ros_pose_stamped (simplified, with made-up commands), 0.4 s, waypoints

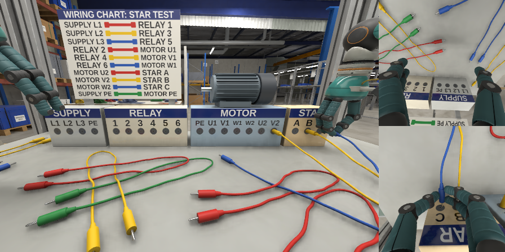R 577 -419 72, 6 0 -100, -2 100 0, 7, tips 0 -12 145, 12 12 146, -12 12 146. L 428 309 159, 20 0 -98, -1 100 -1, 126, tips 0 75 145, 12 -74 147, -12 -74 147. Base. Head 0 15. Camera 199 0 183, 97 0 -26, 0 -100 0
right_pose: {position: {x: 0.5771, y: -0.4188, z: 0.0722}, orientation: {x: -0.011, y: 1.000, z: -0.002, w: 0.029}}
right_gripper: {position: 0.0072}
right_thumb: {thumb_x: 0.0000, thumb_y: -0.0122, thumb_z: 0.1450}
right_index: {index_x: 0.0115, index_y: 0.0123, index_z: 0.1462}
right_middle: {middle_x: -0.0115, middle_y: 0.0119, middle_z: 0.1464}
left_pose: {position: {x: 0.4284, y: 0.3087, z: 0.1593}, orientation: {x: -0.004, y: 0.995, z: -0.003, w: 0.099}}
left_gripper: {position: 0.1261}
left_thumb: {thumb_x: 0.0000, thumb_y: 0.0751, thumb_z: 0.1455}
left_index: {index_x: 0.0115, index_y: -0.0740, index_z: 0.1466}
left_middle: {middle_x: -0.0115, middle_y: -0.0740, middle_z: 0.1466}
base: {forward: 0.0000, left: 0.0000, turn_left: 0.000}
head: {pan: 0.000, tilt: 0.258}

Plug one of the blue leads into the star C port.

right_pose: {position: {x: 0.5782, y: -0.4259, z: 0.0622}, orientation: {x: -0.002, y: 0.999, z: -0.008, w: 0.032}}
right_gripper: {position: 0.0000}
right_thumb: {thumb_x: 0.0000, thumb_y: -0.0014, thumb_z: 0.1405}
right_index: {index_x: 0.0115, index_y: 0.0039, index_z: 0.1427}
right_middle: {middle_x: -0.0115, middle_y: 0.0030, middle_z: 0.1429}
left_pose: {position: {x: 0.4285, y: 0.3090, z: 0.1593}, orientation: {x: -0.004, y: 0.995, z: -0.003, w: 0.099}}
